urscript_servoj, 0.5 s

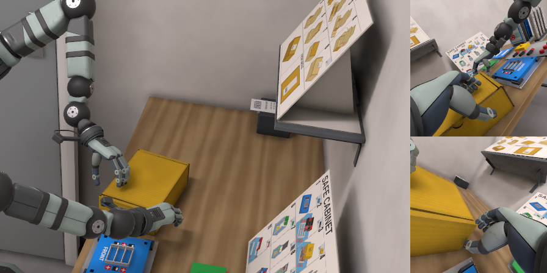R joints 103 29 44 77 -12 -15 -53, 629 -53 829, 5 50 -86, 74 57 37, 40, tips 13 13 105, 17 66 105, 3 66 105, -11 67 102. L joints 132 23 30 131 -4 41 -26, 471 19 868, 21 -43 -88, -90 27 -35, 58, tips 13 -3 105, 18 -75 105, 3 -73 105, -10 -74 103. Torso joints 615. Base. Camera 798 -1143 1812, -7 84 -54, 98 15 10
servoj([1.8051, 0.5032, 0.7595, 1.3507, -0.2158, -0.2561, -0.9207]) # right
rq_move(129) # right
set_thumb([0.013, 0.013, 0.105]) # right
set_index([0.017, 0.066, 0.105]) # right
set_middle([0.003, 0.066, 0.105]) # right
set_ring([-0.011, 0.067, 0.102]) # right
servoj([2.2985, 0.3956, 0.5280, 2.2928, -0.0623, 0.7174, -0.4468]) # left
rq_move(71) # left
set_thumb([0.013, -0.003, 0.105]) # left
set_index([0.018, -0.075, 0.105]) # left
set_middle([0.003, -0.073, 0.105]) # left
set_ring([-0.010, -0.074, 0.103]) # left
set_torso([0.615])
set_base([0.000, 0.000, 0.0000])

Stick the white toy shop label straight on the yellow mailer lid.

servoj([1.9551, 0.5609, 0.7203, 1.4520, -0.1596, -0.2290, -0.9314]) # right
rq_move(161) # right
set_thumb([0.013, 0.018, 0.105]) # right
set_index([0.017, 0.061, 0.105]) # right
set_middle([0.003, 0.061, 0.105]) # right
set_ring([-0.011, 0.062, 0.102]) # right
servoj([2.4611, 0.3627, 0.5113, 2.2925, 0.0926, 0.7029, -0.3496]) # left
set_middle([0.003, -0.074, 0.106]) # left
set_ring([-0.011, -0.074, 0.103]) # left
